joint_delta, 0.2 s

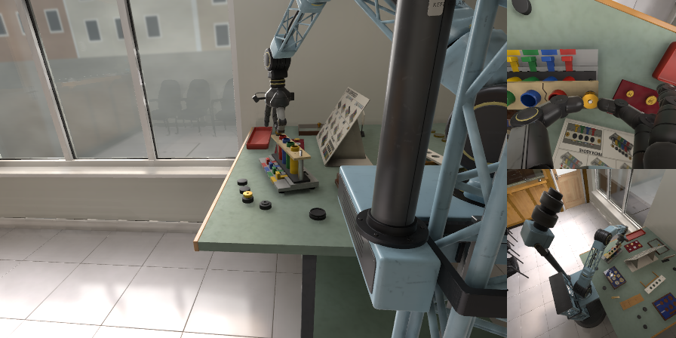R joints -33 45 -5 80 4 56 12, 746 385 141, 0 0 -100, 97 25 0, 21, tips 0 -25 158, 30 114 165, 0 19 160, -30 116 164. Torso joints 529. Base. Camera -404 337 441, 92 13 -38, 12 -99 -5

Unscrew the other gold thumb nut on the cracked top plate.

R534499556500452499308485t500505498i500498501m500492498r500498501
